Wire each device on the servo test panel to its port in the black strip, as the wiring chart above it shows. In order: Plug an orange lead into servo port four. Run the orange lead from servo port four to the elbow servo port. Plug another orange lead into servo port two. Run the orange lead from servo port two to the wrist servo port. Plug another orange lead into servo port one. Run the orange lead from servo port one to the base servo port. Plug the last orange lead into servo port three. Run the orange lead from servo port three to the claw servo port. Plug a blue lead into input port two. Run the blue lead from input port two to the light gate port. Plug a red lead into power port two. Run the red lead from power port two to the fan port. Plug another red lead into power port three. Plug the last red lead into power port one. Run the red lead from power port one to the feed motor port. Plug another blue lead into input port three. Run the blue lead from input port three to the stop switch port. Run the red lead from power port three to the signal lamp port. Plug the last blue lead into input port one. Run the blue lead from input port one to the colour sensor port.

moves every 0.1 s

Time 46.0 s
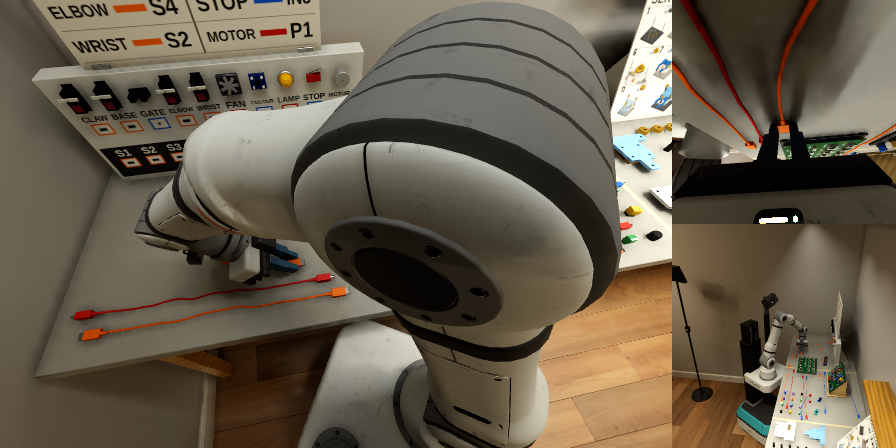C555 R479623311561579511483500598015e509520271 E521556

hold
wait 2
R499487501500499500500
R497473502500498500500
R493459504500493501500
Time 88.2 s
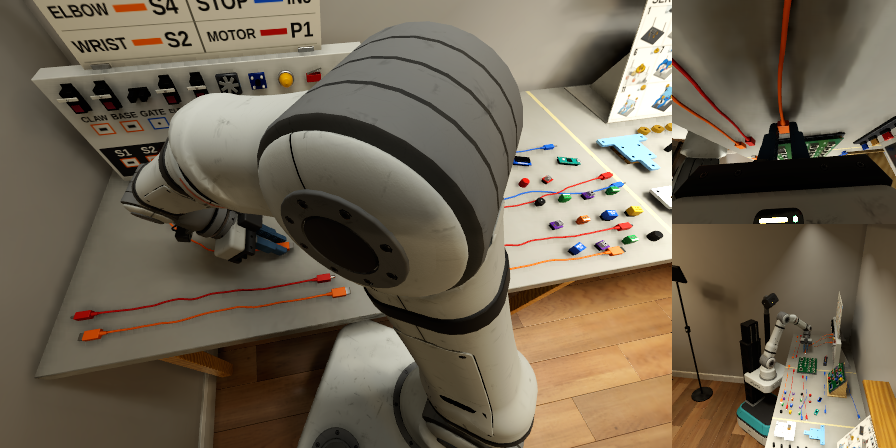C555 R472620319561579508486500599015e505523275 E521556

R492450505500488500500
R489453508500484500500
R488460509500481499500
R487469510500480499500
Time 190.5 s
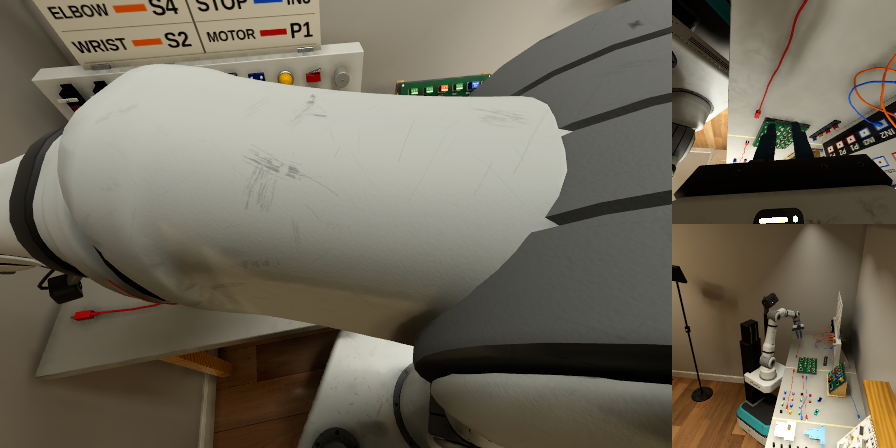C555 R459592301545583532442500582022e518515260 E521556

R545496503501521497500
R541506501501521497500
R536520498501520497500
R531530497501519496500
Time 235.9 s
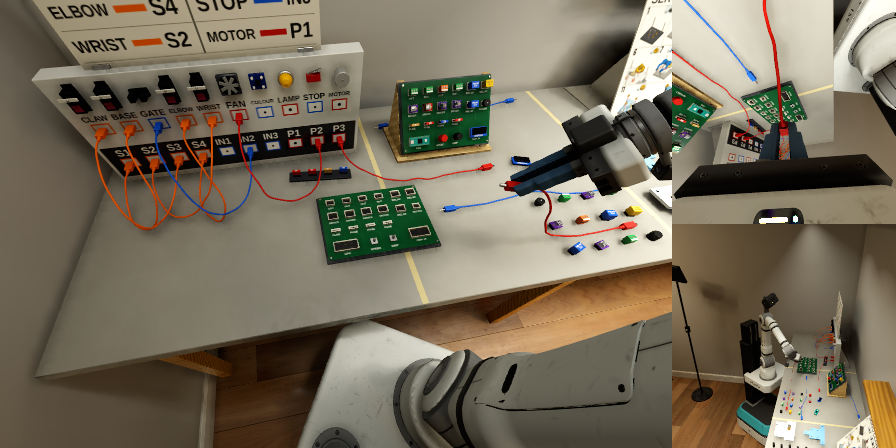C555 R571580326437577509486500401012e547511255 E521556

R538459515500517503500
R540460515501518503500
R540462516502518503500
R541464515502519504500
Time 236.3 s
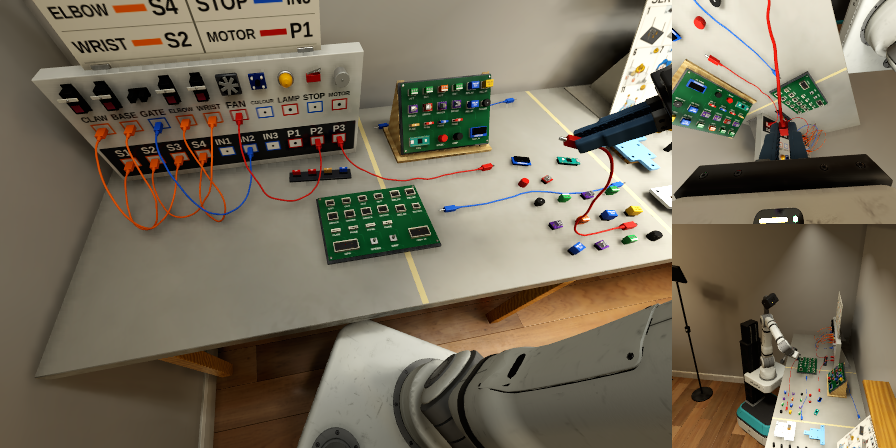C555 R584566332438575523465500406012e552512258 E521556

R542466514502520504500
R542468513502520504500
R540469513502520503500
R540470513503520503500
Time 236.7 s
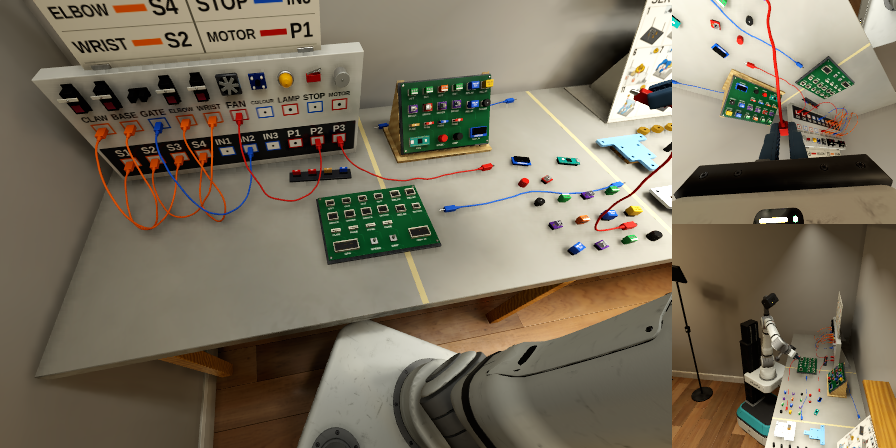C555 R603550338444570543438499421012e559513261 E521556

R541470512503520503500
R542469511503520503500
R541468512503520502500
R541465511504519502500
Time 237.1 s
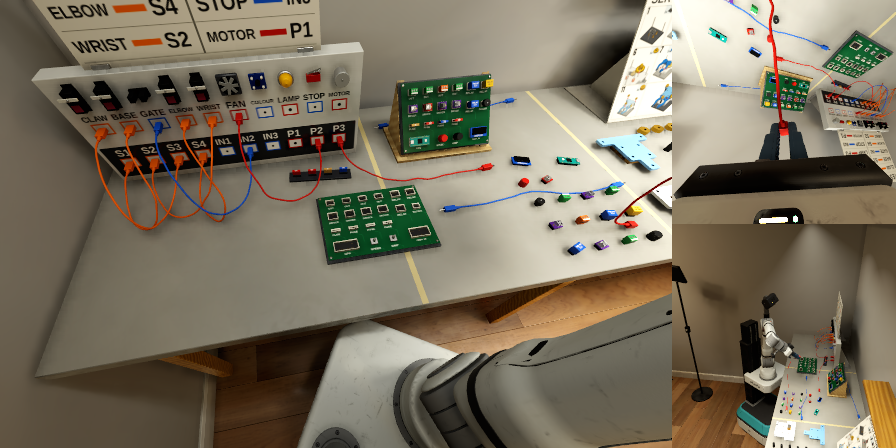C555 R618539342454567558421499439012e566514264 E521556

R540464511504519502500
R537467509504517502500
R529472507503514501500
R517482504
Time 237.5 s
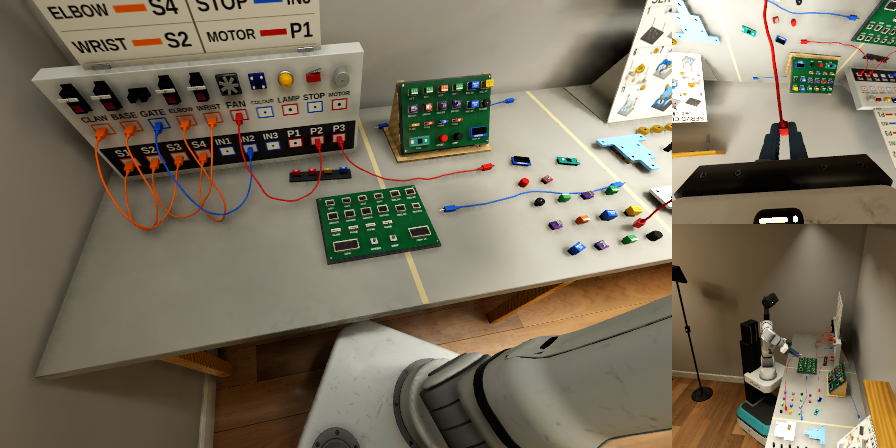C555 R635524347470563572408499462012e573516266 E521556

R506493502501503500500
hold
hold
hold
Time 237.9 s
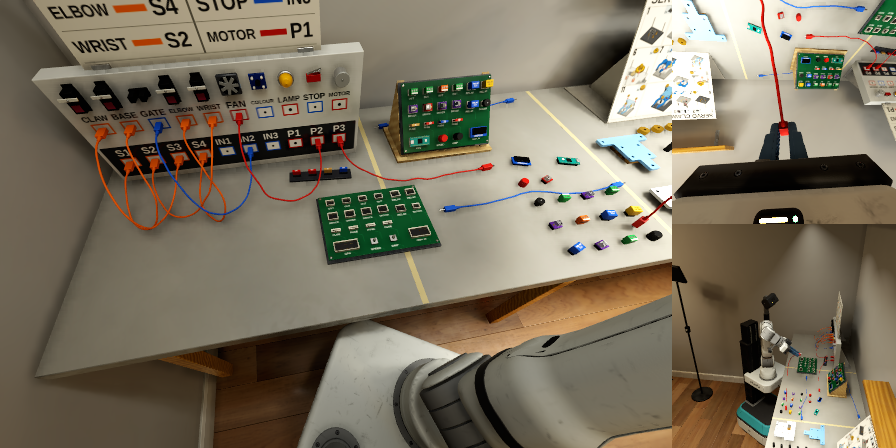C555 R637522347472562573406500465012e574517266 E521556

hold
hold
R490479498500498500500
R481458496500496500500
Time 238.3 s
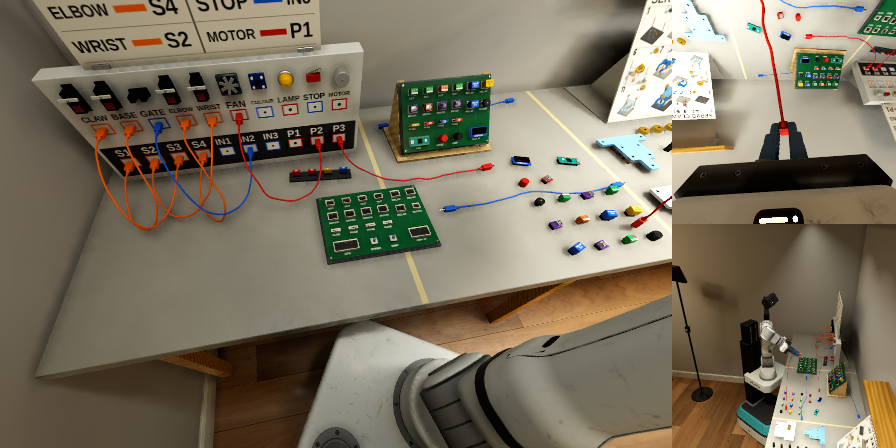C555 R636520347471562573407499464012e574517266 E521556

R474449495501495500500
R473454496501495501500
R471462496502495501500
R469470496502495501500
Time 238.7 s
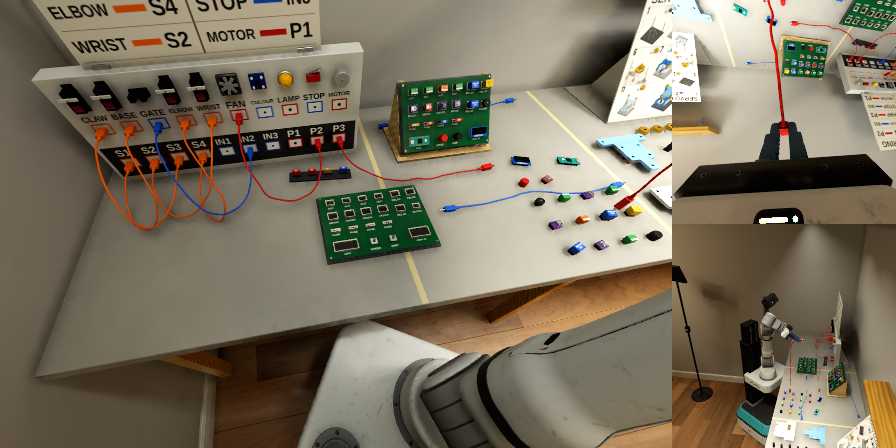C555 R625501345466562571409500458012e576518268 E521556

R463480496502493501500
R456487497501491501500
R449493497501490501500
R446497498502490501500
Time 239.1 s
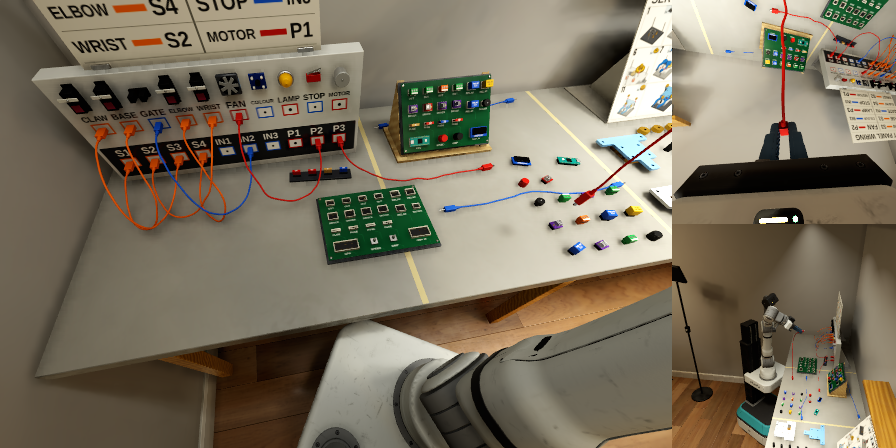C555 R610495344459560569414499449012e568515265 E521556

R445499499502490501500
R445499499502490502500
R446499500502490502500
R446499500502490502500
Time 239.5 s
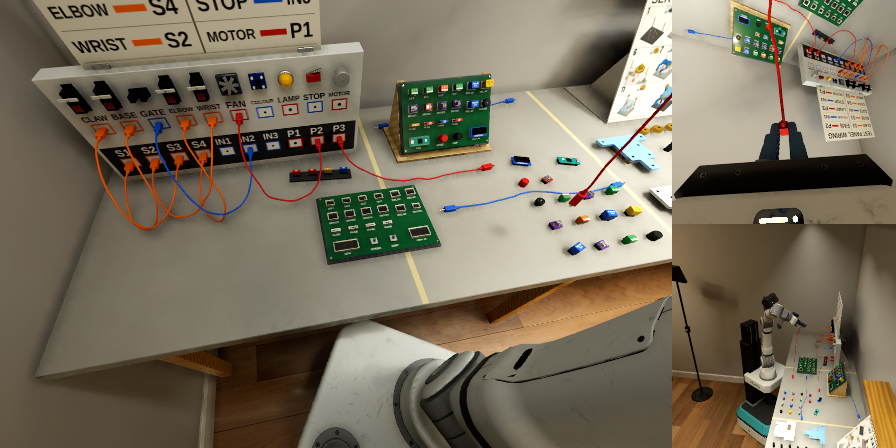C555 R585495343447556564423500436012e554512259 E521556

R445498500502489501500
R445498499501489501500
R446499497501490502500
R446499496502490502500
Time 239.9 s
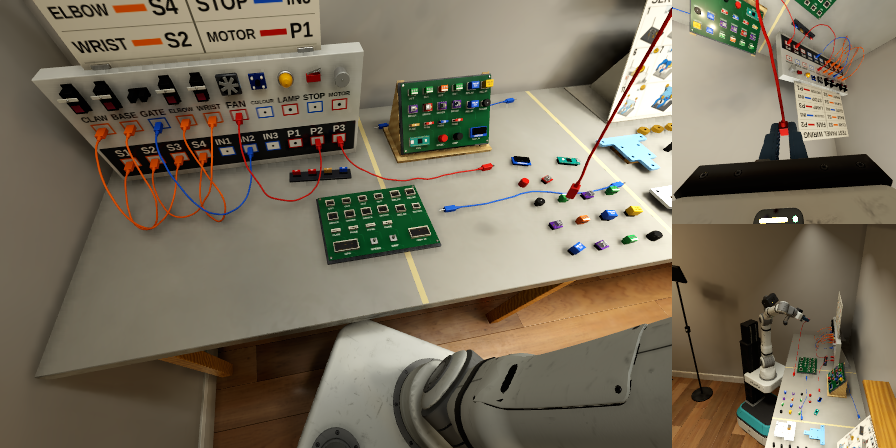C555 R562494343437554556433499426012e545511252 E521556

R446498494502490502500
R445498492501490502500
R446499490501490502500
R446499487502489502500
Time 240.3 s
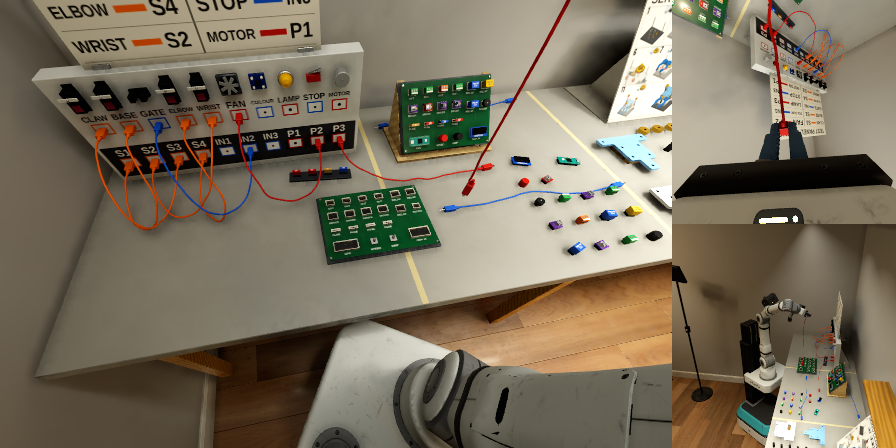C555 R540494340428551548444500417012e540512244 E521556

R446499485502489502500
R445498483501490502500
R445498480501490502500
R446498478501490503500
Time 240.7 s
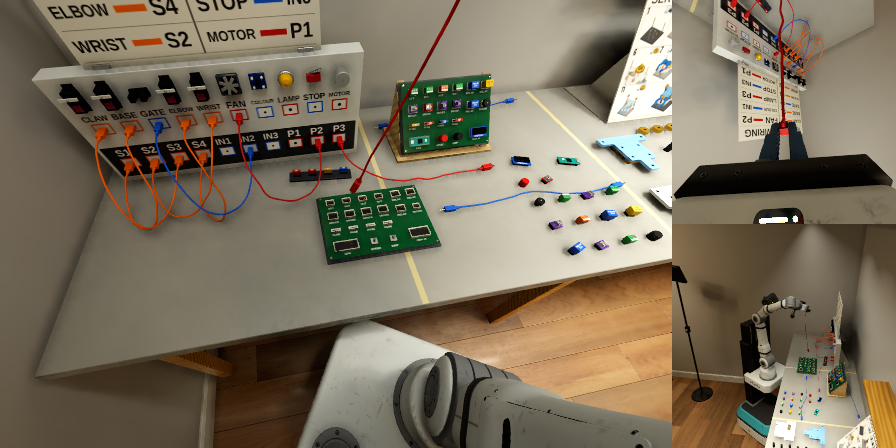C555 R517494333421548538457500410012e540513235 E521556

R447498476501490503500
R447498475501490502500
R447498474501490502500
R448499474500490503500
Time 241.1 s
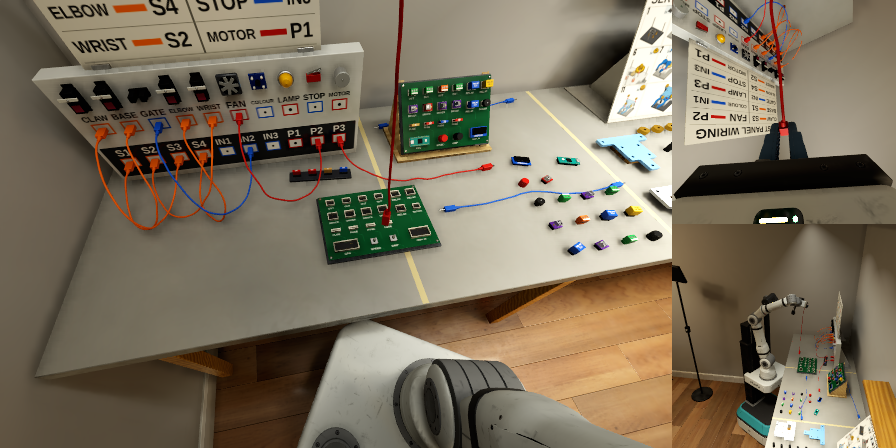C555 R495493323415546527470500405012e546515228 E521556

R448498473500490503500
R448498473501490503500
R448498473501490503500
R448499474500490503500
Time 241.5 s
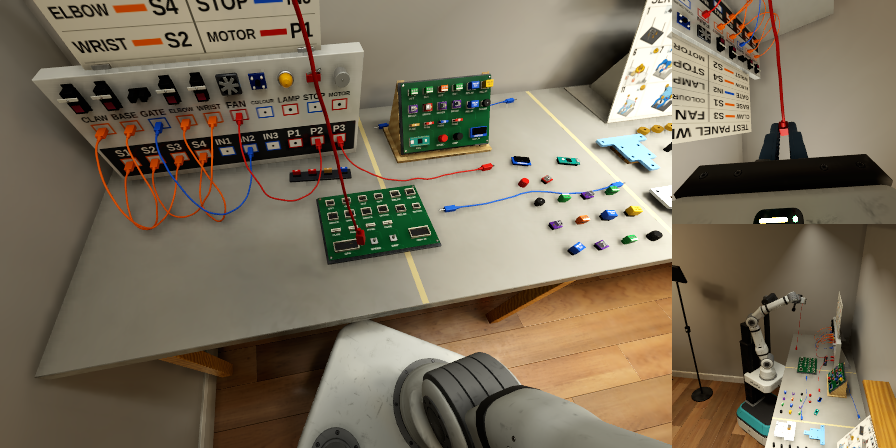C555 R474493311411542515484500401012e555515228 E521556

R447499475500490502500
R447500477500490502500
R453505480500491503500
R461513485500492503500
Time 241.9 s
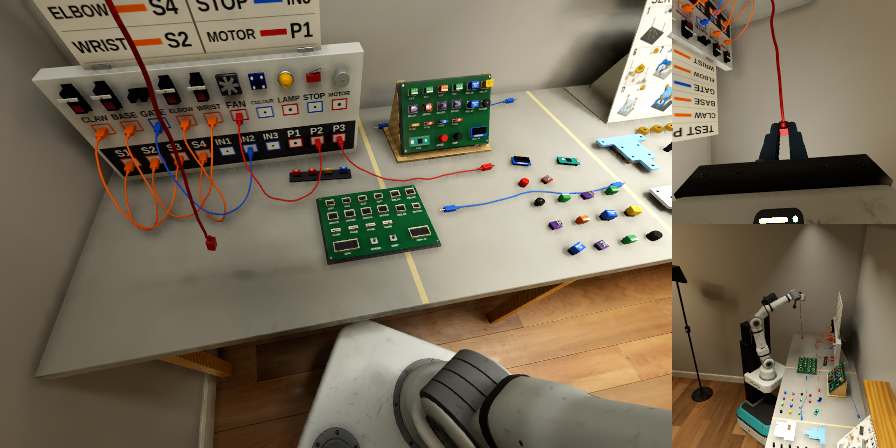C555 R453494301408540503497500400012e559514236 E521556

R468522488500493502500
R471531491500494501500
R473540492500495501500
R477545494500496501500
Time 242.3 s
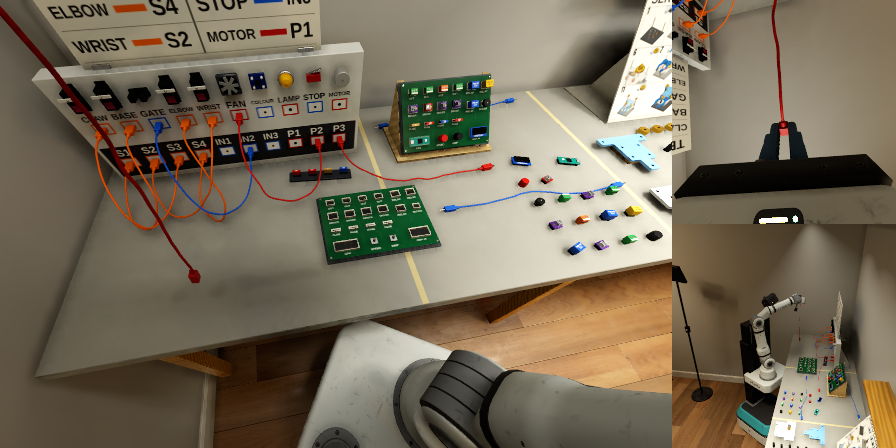C555 R442504297408538495505500400012e559513240 E521556

R484543501500500500500
R493536509500505499500
R505524518500511497500
R513515525500516495500
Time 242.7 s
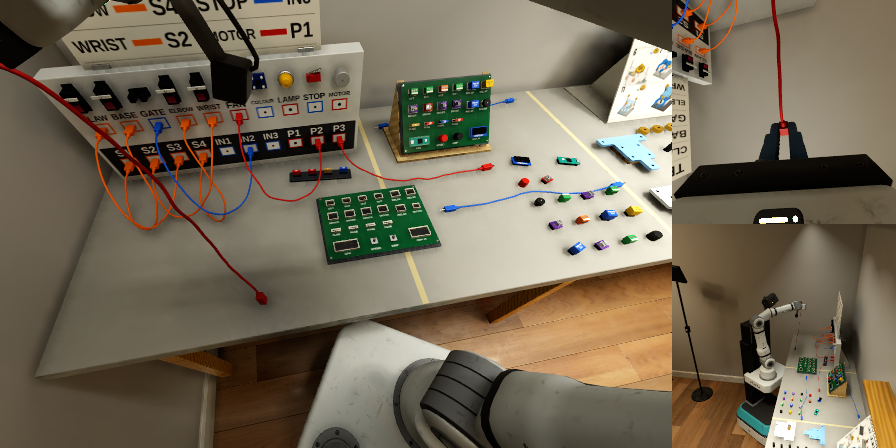C555 R436520299408538497503500400012e560513239 E521556

R517511529499519494500
R516510527499519495500
R510506516500513497500
R504501506
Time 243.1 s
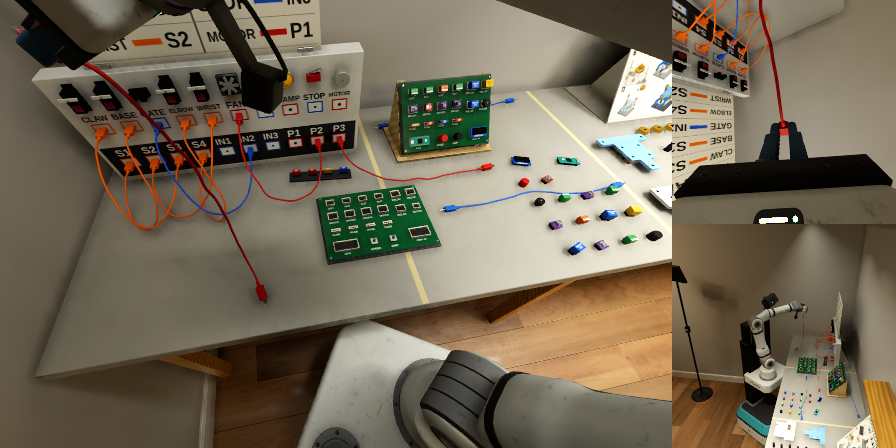C555 R443525310413545521477500403012e563514237 E521556

R501500501500501499500
hold
hold
hold
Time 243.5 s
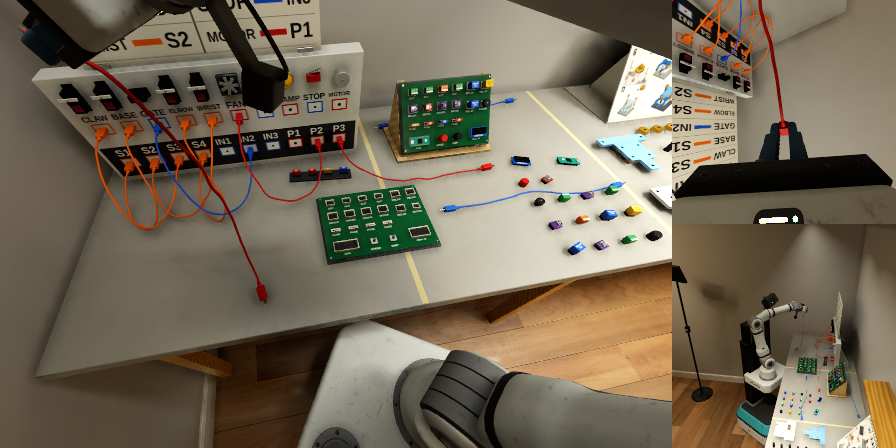C555 R443525310414546521476500403012e563514237 E521556

hold
R506504509499508498500
R512508519498515496500
R515510523498519495500
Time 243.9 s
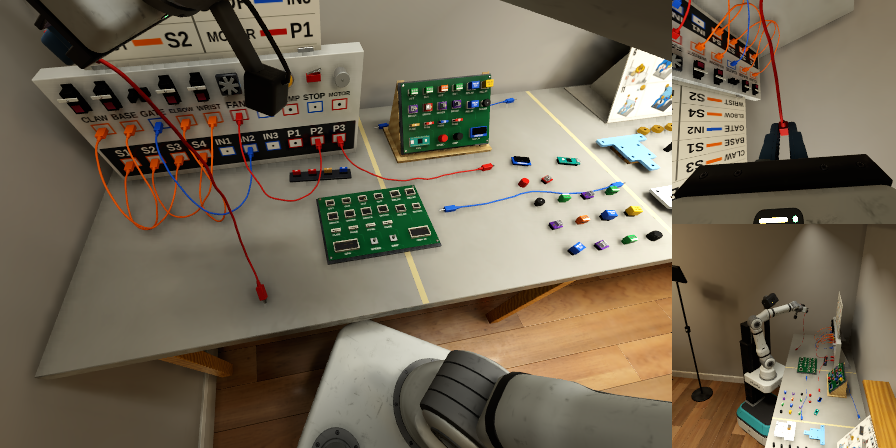C555 R445527313417548529467500406012e563514237 E521556

R515511523498520495500
R515510522497520495500
R516509521497520495500
R515510521497520495500
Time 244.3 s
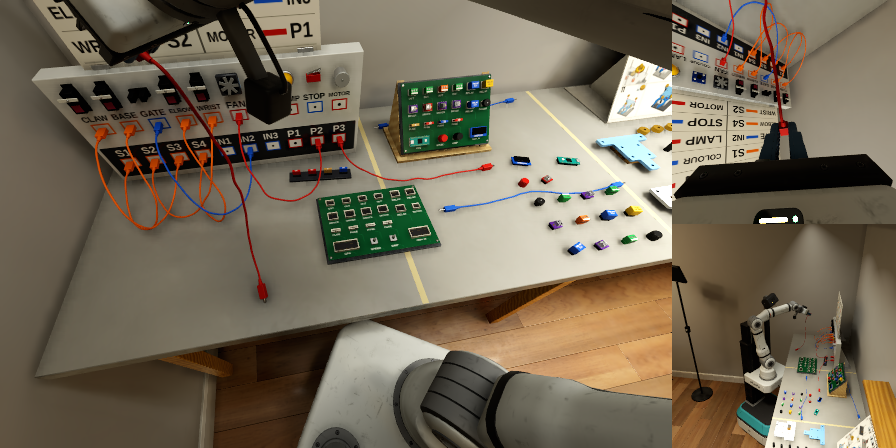C555 R452531322432555548442500418012e564514238 E521556

R515510521496520496500
R514510520496520496500
R515510520496520496500
R515511519496520497500
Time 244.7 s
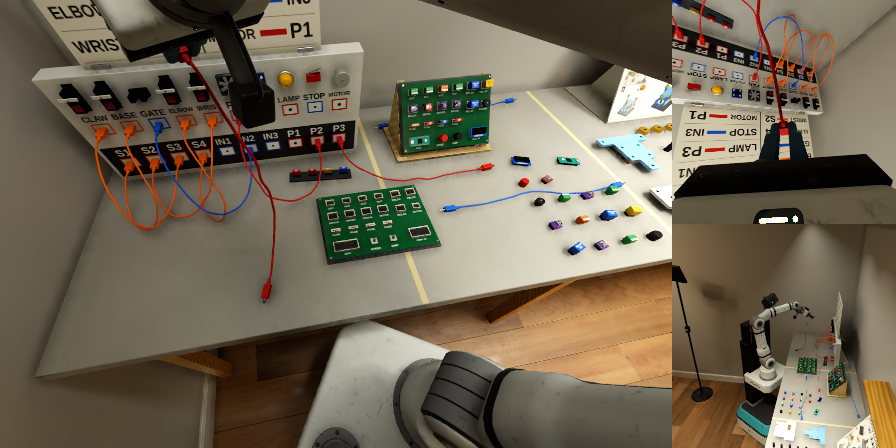C555 R458535331451562561422500438012e561513241 E521556

R515512520495520497500
R515512520495520497500
R515514521495520498500
R516516522494520498500
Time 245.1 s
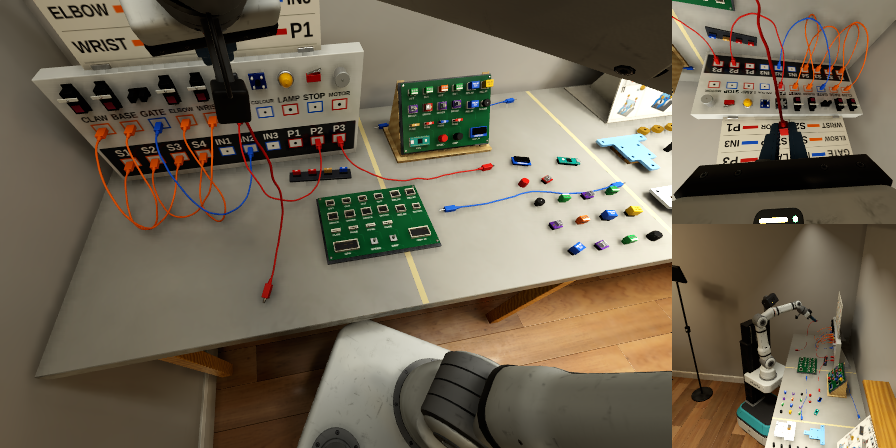C555 R464540339472568568408499462012e555512245 E521556

R517518523494519498500
R518522525494519498500
R520527527494519499500
R521533530493517499500
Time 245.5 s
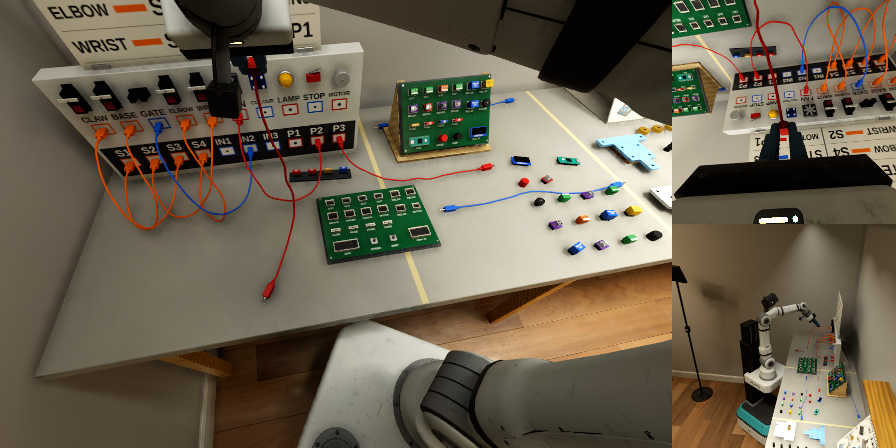C555 R471549349492574567401499488012e547512251 E521556

R521538532493514500500
R519543531495509500500
R517547529496504499500
R514550526497499499500
